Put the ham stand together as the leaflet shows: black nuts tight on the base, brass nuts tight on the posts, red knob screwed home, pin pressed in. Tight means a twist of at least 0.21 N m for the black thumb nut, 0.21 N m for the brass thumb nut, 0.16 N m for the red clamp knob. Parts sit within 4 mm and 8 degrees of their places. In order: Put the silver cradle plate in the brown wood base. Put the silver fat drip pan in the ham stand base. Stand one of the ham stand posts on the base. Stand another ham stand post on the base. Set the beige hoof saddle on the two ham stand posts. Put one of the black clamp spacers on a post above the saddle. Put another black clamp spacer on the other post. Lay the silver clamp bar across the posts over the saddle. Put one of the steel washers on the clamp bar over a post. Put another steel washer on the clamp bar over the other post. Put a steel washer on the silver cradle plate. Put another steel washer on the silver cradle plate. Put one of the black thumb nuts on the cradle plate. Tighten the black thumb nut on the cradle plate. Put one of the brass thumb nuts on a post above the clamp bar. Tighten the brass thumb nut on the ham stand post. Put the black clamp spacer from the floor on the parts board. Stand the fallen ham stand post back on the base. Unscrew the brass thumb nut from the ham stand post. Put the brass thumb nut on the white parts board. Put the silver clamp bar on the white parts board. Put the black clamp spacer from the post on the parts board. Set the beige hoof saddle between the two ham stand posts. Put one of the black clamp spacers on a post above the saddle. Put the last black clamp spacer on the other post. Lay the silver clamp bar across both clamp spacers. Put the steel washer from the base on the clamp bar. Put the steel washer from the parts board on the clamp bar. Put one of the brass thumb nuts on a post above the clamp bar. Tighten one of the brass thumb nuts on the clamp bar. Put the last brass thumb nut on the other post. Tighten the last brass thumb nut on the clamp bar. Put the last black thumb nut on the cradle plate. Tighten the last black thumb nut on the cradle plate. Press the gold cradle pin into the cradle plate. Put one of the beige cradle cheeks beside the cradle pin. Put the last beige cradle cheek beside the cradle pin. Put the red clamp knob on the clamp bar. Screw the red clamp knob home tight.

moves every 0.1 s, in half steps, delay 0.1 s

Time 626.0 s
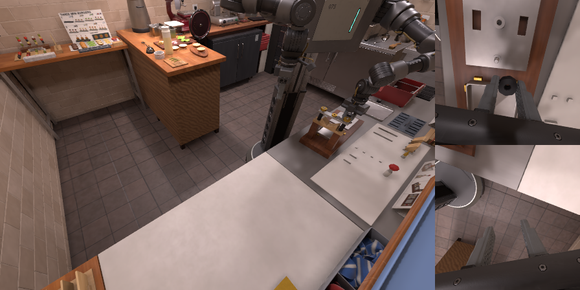C546 R567604426500600500465500406042e515521453 L682662456499600500559500419026e736568446

L497514514502490501500
hold
hold
hold
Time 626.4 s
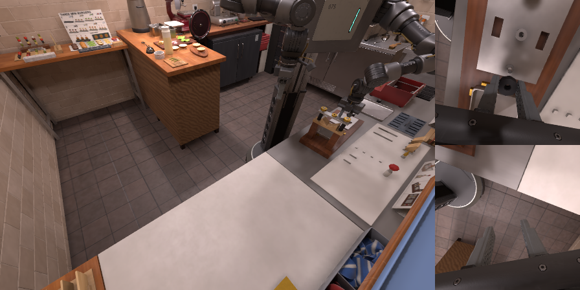C546 R567604426500600500465500406042e515521453 L681665461499600500568501426026e735571446

L500500500
L505502504
L513504512501500498500
L517506516
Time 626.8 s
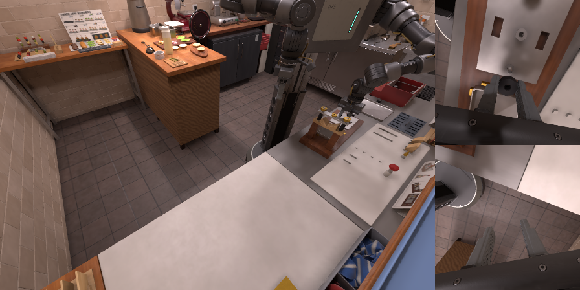C546 R567604426500600500465500406042e515521453 L681665461499600500568501426026e735571446

L515508515
L511508509
hold
hold
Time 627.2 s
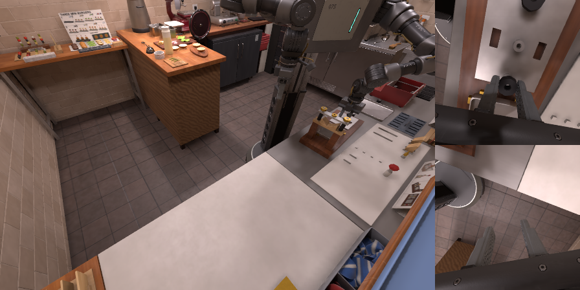C546 R567604426500600500465500406042e515521453 L684666463500600500568500426026e737573447

hold
L497502501
L498504499
L498506499
L498506499500498500500
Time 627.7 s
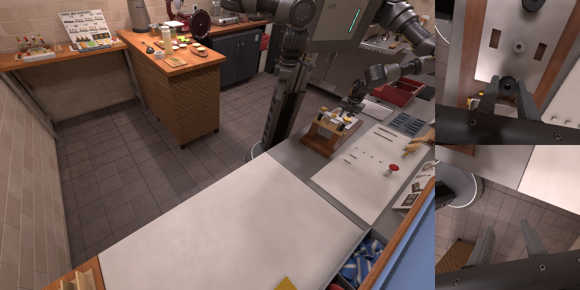C546 R567604426500600500465500406042e515521453 L684667463500600500568500426026e737573448

L500506500
L500508500
L500500500
hold
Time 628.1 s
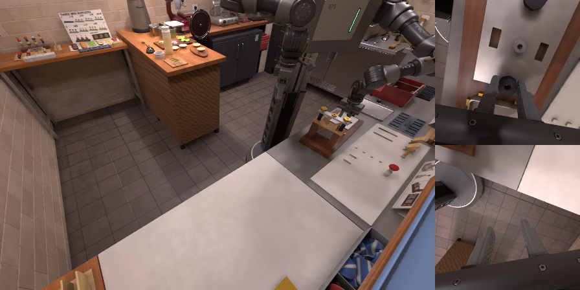C546 R567604426500600500465500406042e515521453 L683668463500600500568500427026e737574448

hold
hold
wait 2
L500502500
L500504500
